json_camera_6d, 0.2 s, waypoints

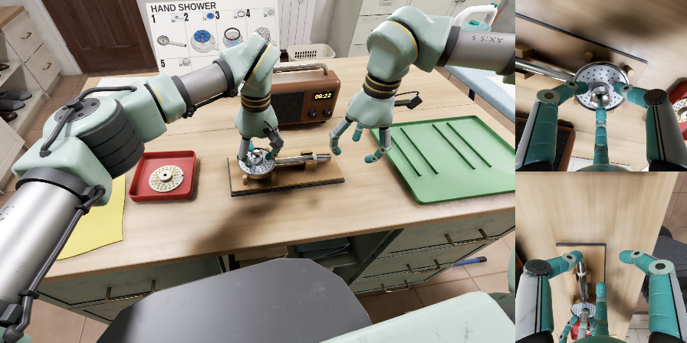R 225 -56 581, 0 64 77, -36 72 -60, 63, tips 0 -39 146, 34 20 146, -34 20 147. L -4 -42 627, 0 64 77, -54 64 -54, 44, tips 0 30 147, 26 -15 146, -26 -15 147. Base. Head -15 50. Camera 530, 0 -64 -77
{"right": {"position": [0.225, -0.056, 0.581], "rotation": [0.935, 0.273, -0.228, -0.356, 0.717, -0.600], "gripper": 0.063, "thumb": [0.000, -0.039, 0.146], "index": [0.034, 0.020, 0.146], "middle": [-0.034, 0.020, 0.147]}, "left": {"position": [-0.004, -0.042, 0.627], "rotation": [0.841, 0.413, -0.349, -0.541, 0.644, -0.541], "gripper": 0.044, "thumb": [0.000, 0.030, 0.147], "index": [0.026, -0.015, 0.146], "middle": [-0.026, -0.015, 0.147]}, "base": [0.000, 0.000, 0.000], "head": [-0.262, 0.871]}

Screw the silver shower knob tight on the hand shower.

{"right": {"position": [0.225, -0.056, 0.581], "rotation": [0.935, 0.274, -0.227, -0.356, 0.717, -0.600], "gripper": 0.063, "thumb": [0.000, -0.040, 0.147], "index": [0.034, 0.019, 0.147], "middle": [-0.034, 0.020, 0.146]}, "left": {"position": [-0.003, -0.042, 0.626], "rotation": [0.840, 0.414, -0.350, -0.542, 0.644, -0.540], "gripper": 0.038, "thumb": [0.000, 0.024, 0.146], "index": [0.023, -0.013, 0.146], "middle": [-0.022, -0.012, 0.146]}, "base": [0.000, 0.000, 0.000], "head": [-0.260, 0.871]}
